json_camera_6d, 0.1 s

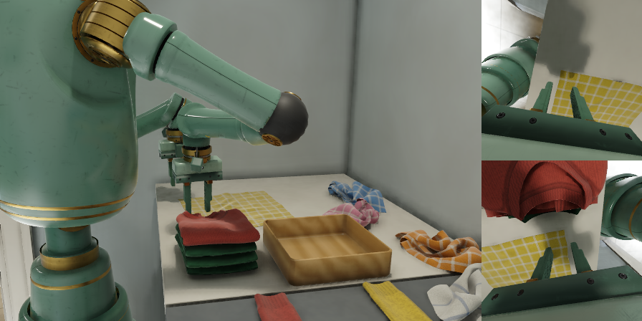R -103 113 1056, -1 96 28, -95 8 -31, 36. L -173 60 1267, 2 98 20, 95 -8 30, 35. Base. Camera 1222, 1 -97 -24
{"right": {"position": [-0.103, 0.113, 1.056], "rotation": [0.319, 0.263, -0.910, -0.948, 0.080, -0.309], "gripper": 0.036}, "left": {"position": [-0.173, 0.060, 1.267], "rotation": [-0.314, -0.186, 0.931, 0.949, -0.085, 0.304], "gripper": 0.035}, "base": [0.000, 0.000, 0.000]}

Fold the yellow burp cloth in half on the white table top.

{"right": {"position": [-0.104, 0.121, 1.057], "rotation": [0.319, 0.263, -0.910, -0.948, 0.080, -0.309], "gripper": 0.036}, "left": {"position": [-0.173, 0.067, 1.269], "rotation": [-0.314, -0.185, 0.931, 0.949, -0.085, 0.304], "gripper": 0.035}, "base": [0.000, 0.000, 0.000]}
